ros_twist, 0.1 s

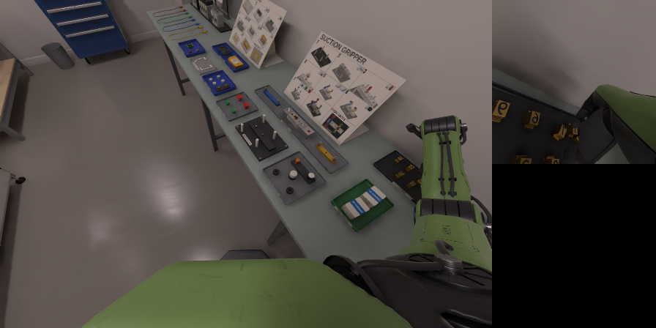R 407 -663 61, -34 -1 -94, 3 -100 0, 19, tips 16 23 124, 15 70 125, 6 43 74, -10 40 66. Base. Head -1 58. Camera 119 -2 624, 53 -1 -85, -2 -100 0

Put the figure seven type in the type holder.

twist: {linear: {x: -0.008, y: -0.060, z: -0.060}, angular: {x: 0.00, y: -0.09, z: 0.00}}
gripper: {position: 0.018}
thumb: {thumb_x: 0.000, thumb_y: 0.000, thumb_z: 0.000}
index: {index_x: 0.000, index_y: 0.000, index_z: 0.000}
middle: {middle_x: 0.000, middle_y: 0.000, middle_z: 0.000}
ring: {ring_x: 0.000, ring_y: 0.000, ring_z: 0.000}
cmd_vel: {linear: {x: 0.000, y: 0.000}, angular: {z: 0.00}}
head: {pan: 0.00, tilt: 0.00}
